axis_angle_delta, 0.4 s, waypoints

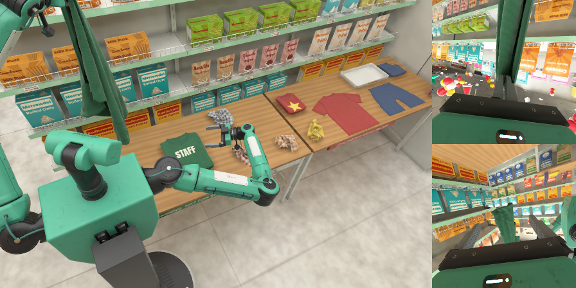R 307 -555 1270, 49 85 -21, -87 50 0, 110. L 533 -136 1954, 78 -53 -34, 56 83 0, 5. Base. Camera -511 -100 2359, 54 -33 -77, -48 -87 4

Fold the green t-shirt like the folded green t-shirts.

right position: 0.3 -0.1 0.0; rotation: -0.64 0.63 -0.45 1.1
left position: 0.0 0.0 0.0; rotation: -0.35 -0.73 -0.58 0.1; gripper: 0.4
